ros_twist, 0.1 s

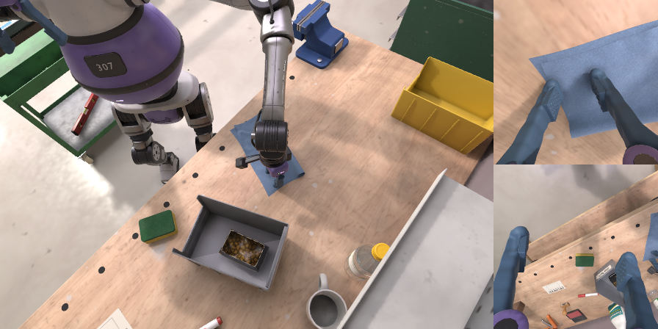R 375 31 421, 0 0 -100, 0 100 0, 100. L 546 490 24, 0 0 -100, -94 -35 0, 33. Camera 896 475 783, -46 -7 -89, 6 99 -11

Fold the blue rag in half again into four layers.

right_twist: {linear: {x: 0.000, y: 0.000, z: 0.000}, angular: {x: 0.00, y: 0.00, z: 0.00}}
right_gripper: {position: 0.100}
left_twist: {linear: {x: 0.000, y: 0.000, z: 0.000}, angular: {x: 0.00, y: 0.00, z: 0.00}}
left_gripper: {position: 0.033}
